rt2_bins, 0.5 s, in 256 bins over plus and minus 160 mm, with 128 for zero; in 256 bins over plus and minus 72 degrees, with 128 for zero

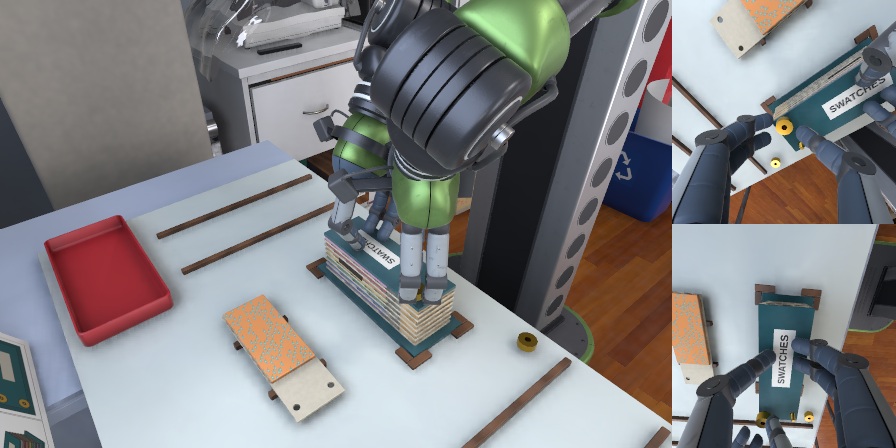R 461 117 95, 0 0 -100, -98 -18 0, 17, tips 0 -17 145, 12 16 146, -12 17 146. L 481 221 111, 0 1 -100, -64 -77 0, 25, tips 0 22 145, 12 -20 147, -12 -21 146. Base. Camera 749 465 446, -46 -66 -60, -81 59 -3

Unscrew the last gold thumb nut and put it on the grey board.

0 128 128 126 128 128 128 218 128 128 128 128 128 128 128 128 128 127 128 118 128 128 128 206 128 128 128 128 128 128 128 129 128 128 128 128
